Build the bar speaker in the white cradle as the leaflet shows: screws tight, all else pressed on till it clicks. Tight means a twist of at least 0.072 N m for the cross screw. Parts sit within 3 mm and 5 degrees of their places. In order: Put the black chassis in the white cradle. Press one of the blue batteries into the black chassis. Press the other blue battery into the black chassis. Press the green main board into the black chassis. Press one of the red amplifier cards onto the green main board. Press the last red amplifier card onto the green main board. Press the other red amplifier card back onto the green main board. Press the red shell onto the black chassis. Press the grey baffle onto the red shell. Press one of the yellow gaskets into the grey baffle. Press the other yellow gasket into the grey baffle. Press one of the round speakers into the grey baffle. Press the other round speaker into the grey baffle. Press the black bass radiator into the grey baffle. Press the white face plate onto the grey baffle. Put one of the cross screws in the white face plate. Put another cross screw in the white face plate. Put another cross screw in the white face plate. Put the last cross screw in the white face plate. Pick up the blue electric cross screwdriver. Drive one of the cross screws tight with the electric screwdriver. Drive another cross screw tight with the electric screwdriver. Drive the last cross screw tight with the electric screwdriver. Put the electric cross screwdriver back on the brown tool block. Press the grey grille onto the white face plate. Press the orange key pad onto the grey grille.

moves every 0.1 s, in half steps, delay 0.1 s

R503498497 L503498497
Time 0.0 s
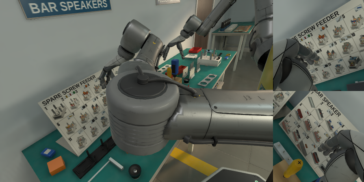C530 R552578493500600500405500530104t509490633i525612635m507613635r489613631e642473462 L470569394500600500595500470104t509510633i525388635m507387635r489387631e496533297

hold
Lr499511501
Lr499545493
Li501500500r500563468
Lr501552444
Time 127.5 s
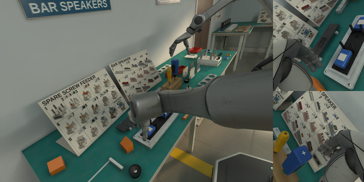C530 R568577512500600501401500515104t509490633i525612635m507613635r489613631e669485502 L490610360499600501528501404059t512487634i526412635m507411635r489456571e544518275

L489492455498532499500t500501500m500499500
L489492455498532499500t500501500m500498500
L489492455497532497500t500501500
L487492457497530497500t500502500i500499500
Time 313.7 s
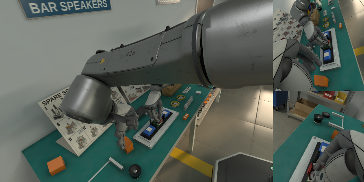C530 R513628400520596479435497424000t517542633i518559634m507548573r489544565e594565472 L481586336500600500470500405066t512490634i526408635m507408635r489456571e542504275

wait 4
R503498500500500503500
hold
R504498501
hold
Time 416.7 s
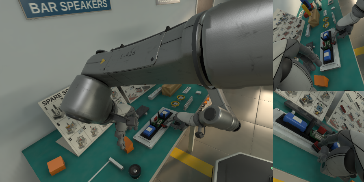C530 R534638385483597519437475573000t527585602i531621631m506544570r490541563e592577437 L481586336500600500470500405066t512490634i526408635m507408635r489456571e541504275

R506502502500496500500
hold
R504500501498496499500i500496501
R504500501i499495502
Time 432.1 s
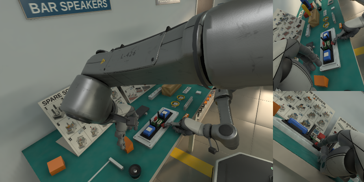C530 R534645389451579537437439548000t527585602i531620631m506544570r490541563e612602435 L481586335501600500470500405066t512490634i526408635m507408635r489456571e541504275

R506500502498496499500i499495501
R506500500498496499500
R506500500500496500500i499495502
R504500501500496500500i499494502
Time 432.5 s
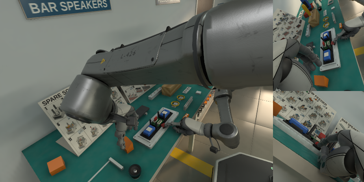C530 R535645389450579536435439546000t527585602i531619631m506544570r490541563e612602437 L481586335500600500470500405066t512490634i526408635m507408635r489456571e541504275

R504500501
R506500500500498500500e509506502
Re508506499
Ri499495502
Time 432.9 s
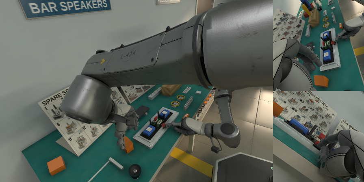C530 R535645389450579535435439545000t527585602i531617631m506544570r490541563e614603437 L481586335500600500470500405066t512490634i526408635m507408635r489456571e541504275

Ri499496502
R502500501498500499500i499496502
Ri499497501
R502498504
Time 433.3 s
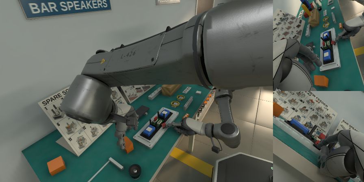C530 R535645388450579535435439545000t527585602i531617632m506544570r490541563e614603437 L481586335500600500470500405066t512490634i526408635m507408635r489456571e541504275

R500498506
R499496504i500498501
R499494504
R500494503
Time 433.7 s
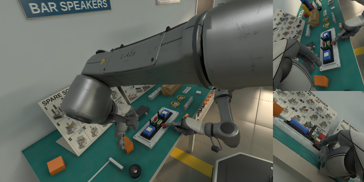C530 R535644389450579535435439545000t527585602i531617632m506544570r490541563e613602438 L481586336501600500470500405066t512490634i526408635m507408635r489456571e541504275

R500492503
R502492501i499500500
R502492501i500502499
R503492500i500503499
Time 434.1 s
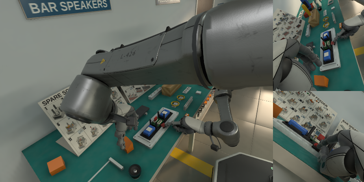C530 R534643389450580535434439545000t527585602i530616632m506544570r490541563e613602439 L481586336501600500470500405066t512490634i526408635m507408635r489456571e541504275

R504492501
R503494503
R502494501
R502492501
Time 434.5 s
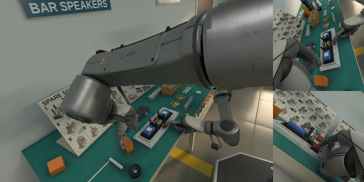C530 R535642390450580535434439545000t527585602i531619631m506544570r490541563e613602439 L481586336500600500470500405066t512490634i526408635m507408635r489456571e541504275

R502490501498500499500
R499490502497500495500
R496486502494502492500
R496484502492504491500
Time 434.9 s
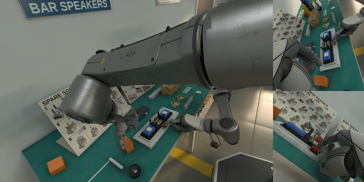C530 R534640390453582533433443547000t527585602i531619631m506544570r490541563e612602440 L481586336500600500470500405066t512490634i526408635m507408635r489456571e541504275

R496480505491504489500
R493478505489504488500
R493478505489504488500
R493478505489504488500e487488502
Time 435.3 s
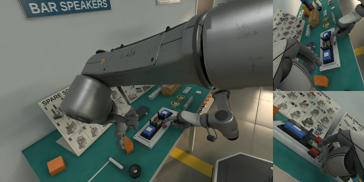C530 R533637390462588527429453553000t527585602i531619631m506544570r490541563e611601440 L481586336500600500470500405066t512490634i526408635m507408635r489456571e541504275

R493478505489504488500e482482505
R493478505489504488500e480480504
R493478505489504488500e480482504
R493476505489504488500e480480504
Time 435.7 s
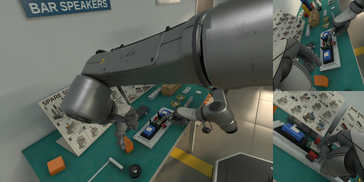C530 R531632391471593521427464559000t527585602i531619631m506544570r490541563e608597442 L481586336500600500470500405066t512490634i526408635m507408635r489456571e541504275

R493478505489504485500e480480501
R492478503489504485500e480478501
R492478503489504488500e479478503
R493476505489504488500e480478504
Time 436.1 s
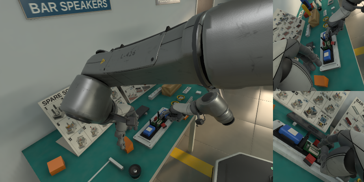C530 R529628391482597514426477563000t527585602i531619631m506544570r490541563e604593443 L481586336500600500470500405066t512490634i526408635m507408635r489456571e541504275

R493476505489504488500e480478504
R493478505489504488500e480476504
R493478505489504488500e482476503
R493478505489504488500e482476503
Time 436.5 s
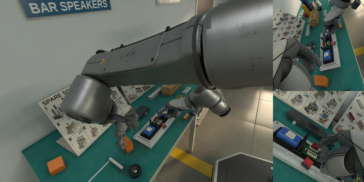C530 R528624392492599506426490567000t527585602i531619631m506544570r490541563e600588445 L481586336500600500470500405066t512490634i526408635m507408635r489456571e541504275

R496482505491504489500e483478504
R497486503492502491500e485480505
R497486503495502493500e485480505
R500490503495502496500e489484504
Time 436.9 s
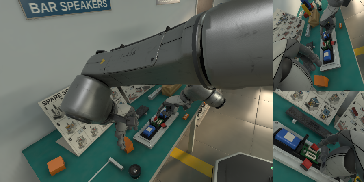C530 R527621392499600501427499569000t527585602i531619631m506544570r490541563e597584446 L481586336500600500470500405066t512490634i526408635m507408635r489456571e542504275

hold
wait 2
Rt500499501
Rt497488514i497499501m501500500
Rt491463529i491497502m501501504r500500502
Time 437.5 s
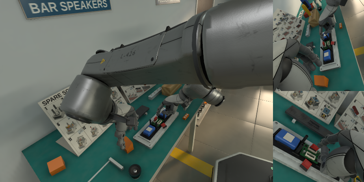C530 R527621392500600500428500569000t527583605i530619631m506544570r490541563e597583447 L481586335500600500470500405066t512490634i526408635m507408635r489456571e541504275

Rt486435532i490495503r500501505
Rt486428519i491494502m500503507r500501505
Rt490442503i494496501m500501506r500502505
Rt495466496m500502505r500502504
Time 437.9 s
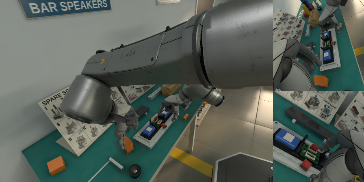C530 R527621392500600500428500569050t512513637i519613634m506546576r490542568e597583447 L481586336500600500470500405066t512490634i526408635m507408635r489456571e541504275

hold
hold
Rm500500501
hold
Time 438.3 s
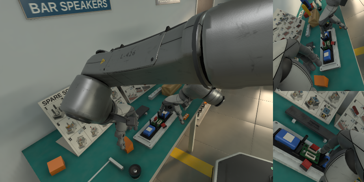C530 R527621392500600500428500569073t509490633i517612634m506547580r490544572e597583447 L481586336500600500470500405066t512490634i526408635m507408635r489456571e541504275

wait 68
R502498501t501503500i500494501e493490502
R499498502498498499500t501507500i500492501e490484505
R499500502498498496500t501509501i499492501e489482506
R499500502498500496500t502509500i500493500e488482505
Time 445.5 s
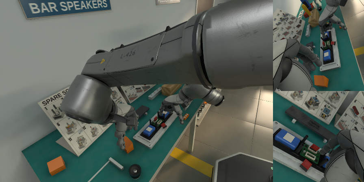C530 R526621392500600499427501568064t510496633i517605635m506547580r490544572e595581448 L481586336500600500470500405066t512490634i526408635m507408635r489456571e541504275

R497500503497500497500t502510500i500492500e489484506
R497500503497500497500t502510500i500491500e491484508
R497500503497498497500t502510500i500490500e490482505
R497500503497498497500t502511500i500489500e492482506
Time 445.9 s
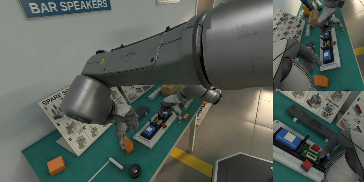C530 R525622392503600498427504568047t512508634i516595635m506547580r490544572e593577450 L481586336500600500470500405066t512490634i526408635m507408635r489456571e542504275

R497500503495500496500t502511500i500489500e490482505
R497500503t502510500i500489500e490482505
R499500502497500497500t501508500i500490500e490482505
R499500502497498497500t501507500i500489500e490482505
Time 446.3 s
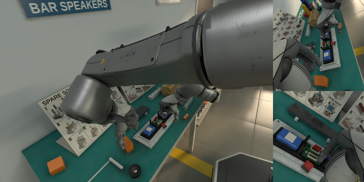C530 R524622393505600495427507568027t514521634i516580635m506547580r490544572e592574451 L481586336500600500470500405066t512490634i526408635m507408635r489456571e541504275

R496498502497498497500t501507500i500490500
R497500503497500497500t501508501i500495500
R499500502497500497500t500498500
R499500502495498496500t500508498i501488497m500500498r500500498
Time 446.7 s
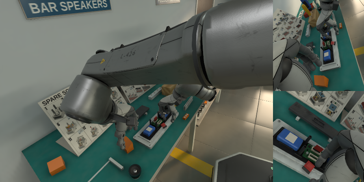C530 R523623393508599493427510567013t515529634i517571636m506547580r490544572e591572452 L481586336500600500470500405066t512490634i526408635m507408635r489456571e542504275

R497500503t500501500i499498500m500501500r499500500
R497500503497500497500t500503500i499501500
R497500503497500497500t500502500i500499500m500500501r500500501
R497500503497500497500t501513497i502487496m500500497r500500497
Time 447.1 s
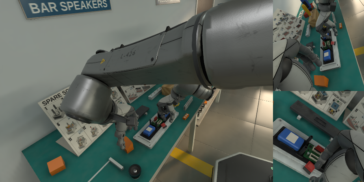C530 R522623393511599491427514566010t515531634i516568635m507548580r489543571e591572452 L481586336500600500470500405066t512490634i526408635m507408635r489456571e542504275

R497502503497500497500t500501501i500502501m500499500r501500500
R499502502497498497500m500500501r500500501
R499500502497498497500
R500500503497500497500i499503500
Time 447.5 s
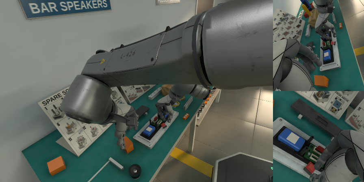C530 R521624393513599489426517565007t516534634i517567636m507547580r489543571e591572452 L481586336500600500470500405066t512490634i526408635m507408635r489456571e542504275

R500500503497500497500t500499500
R499502502497500497500
R497504503
R497504503498498499500
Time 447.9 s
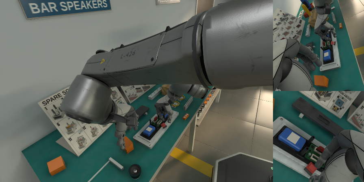C530 R521625394515598487427520565009t516533635i516568635m507547580r489544572e591572452 L481586336500600500470500405066t512490634i526408635m507408635r489456571e542504275

R497506503
R497506503500500500500
R500508503e495492496
R500508503e492486501
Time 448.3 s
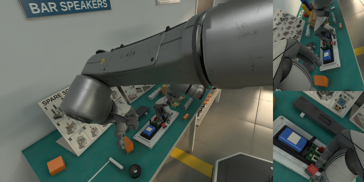C530 R520626394516598487427521565009t516533635i516568635m507547580r489544572e591572452 L481586336500600500470500405066t512490634i526408635m507408635r489456571e542504275

R500506503e492484501
R500504503e492486501
hold
hold
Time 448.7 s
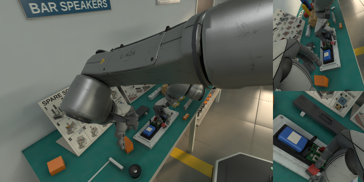C530 R519628394516598487427521565009t516533635i516568635m507547580r489544572e589569453 L481586336500600500470500405066t512490634i526408635m507408635r489456571e542504275

hold
hold
R503500500503500505500t500499499i500501500
R505502497508500509500i500502500
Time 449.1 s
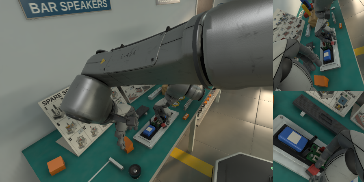C530 R519628395515598488426519565009t516533634i516568635m507547580r489544572e589569453 L481586336500600500470500405066t512490634i526408635m507408635r489456571e542504275

R508502497512500513500t500498500i500503500
R510502495515500516500t500498500
R508502494514500518500t500497500i500503500e492488488
R508502494514500518500e485474490
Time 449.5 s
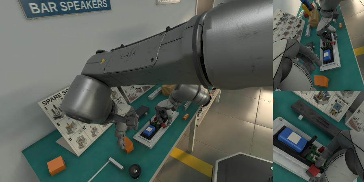C530 R520629394503600497425504566013t515530634i517571635m507547580r489544572e589569451 L481586335500600500470500405066t512490634i526408635m507408635r489456571e542504275

R508502497514500515500t500497500i500503500e486476488
R508502497509500511500e489484488
R504500498505500507500
hold
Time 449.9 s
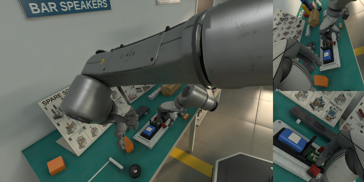C530 R520630393495600505425493566017t515528634i517574635m507547580r489544572e587565450 L481586335500600500470500405066t512490634i526408635m507408635r489456571e541504275

hold
hold
R503500500e494492495
R503502500e492486493
Re492484493
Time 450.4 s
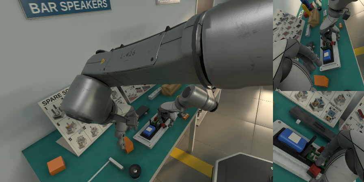C530 R520630393494600505425493566017t515527634i517574635m507547580r489544572e586564450 L481586336500600500470500405066t512490634i526408635m507408635r489456571e542504275

R504502501
R504502501e495494493
R503502500e495496493
R504502498i499500500
